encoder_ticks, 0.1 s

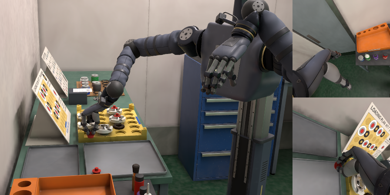R joints 39 76 -71 113 28 -75 108, 439 -447 909, 0 1 -100, 58 -82 0, 7, tips 15 34 124, 24 55 126, 6 57 125, -10 41 60, -21 40 54. L joints 71 50 -31 124 67 -115 50, 468 250 1272, 0 0 -100, -100 0 0, 96, tips 15 12 123, 21 -106 124, 4 -106 125, -13 -107 122, -28 -104 102. Torso joints 805. Base. Camera 1276 875 1524, -63 -72 -28, -76 65 3
2492,2910,1243,3337,2363,1200,3278,7,15,34,124,24,55,126,6,57,125,-10,41,60,-21,40,54,2856,2619,1700,3456,2811,736,2622,96,15,12,123,21,-106,124,4,-106,125,-13,-107,122,-28,-104,102,805,0,0,2048

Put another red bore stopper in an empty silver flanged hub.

2465,3000,1246,3341,2378,1283,3263,0,15,39,123,23,53,125,6,54,125,-10,41,60,-21,40,55,2856,2619,1700,3455,2810,737,2622,96,15,12,123,21,-106,124,4,-106,125,-13,-107,122,-28,-104,102,805,0,0,2048
